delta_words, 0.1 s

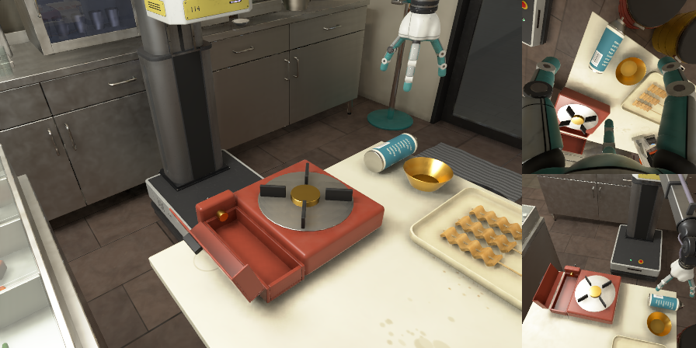R 363 352 933, 0 100 0, 60 0 -80, 142, tips 0 -82 147, 71 41 147, -71 41 147. Camera 623, -2 57 82, 100 4 0

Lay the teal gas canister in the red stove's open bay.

R down 28
